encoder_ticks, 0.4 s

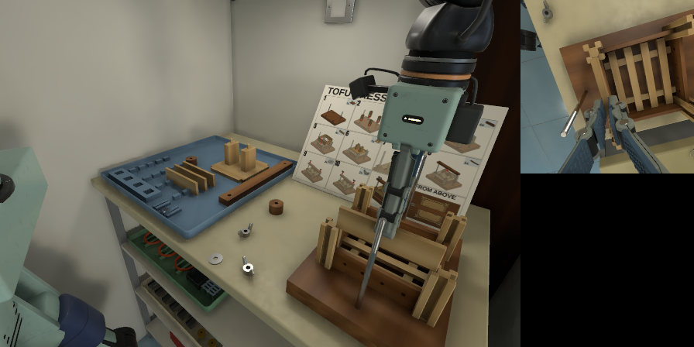R joints 5 41 -28 89 22 56 29, 532 -225 163, 0 0 -100, 93 36 1, 7. Torso joints 406. Base. Camera 232 -384 382, 45 77 -46, 87 -49 2
2105,2513,1728,3058,2301,2683,2379,7,406,0,0,2048

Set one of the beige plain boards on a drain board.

2115,2539,1741,3067,2313,2649,2369,0,406,0,0,2048
